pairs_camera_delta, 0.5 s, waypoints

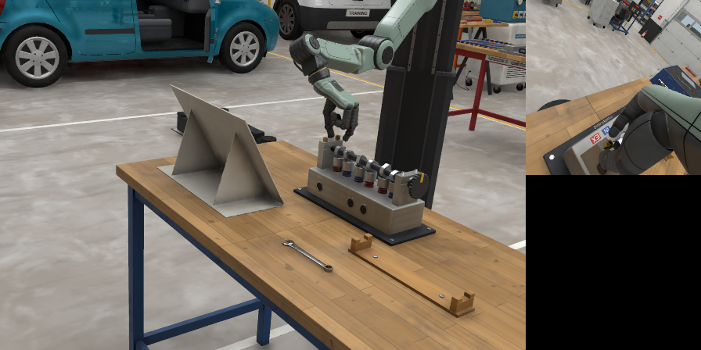R 220 -120 1813, -7 94 35, 88 22 -43, 12, tips 20 34 149, 21 78 150, 8 52 89, -13 48 80. Base. Camera 1549, 7 -93 -35

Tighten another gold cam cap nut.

position x=+0 y=+0 z=+0 rotation rx=+0.2 ry=+0.1 rz=-0.1 grip=-10 thumb thumb_x=-1 thumb_y=+7 thumb_z=+0 index index_x=+0 index_y=-8 index_z=+0 middle middle_x=+0 middle_y=+0 middle_z=+0 ring ring_x=+0 ring_y=+0 ring_z=+0 | base forward=+0 left=+0 turn_left=+0.0
